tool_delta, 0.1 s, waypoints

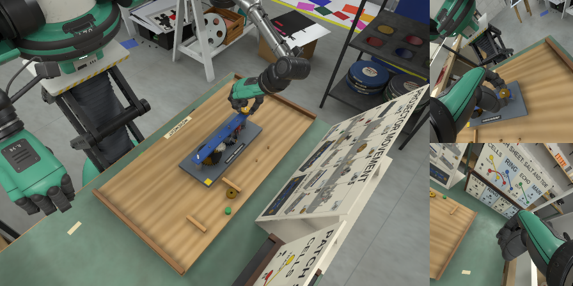R -244 461 243, 0 100 0, 71 0 -70, 0, tips 21 44 80, 17 48 124, 6 44 75, -10 40 66, -22 38 59. L 94 627 613, 0 100 0, 88 0 -48, 19, tips 16 -29 124, 24 -63 125, 7 -62 125, -10 -43 56, -22 -42 51. Base. Camera 724, 1 79 61, 100 -1 0

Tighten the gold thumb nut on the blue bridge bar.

R500500500500499498500t500500500i500500500m500500500r500500500l500500501 L501500500499500507485t501469488i497517494m498516493r500500500l500500500 B500500500
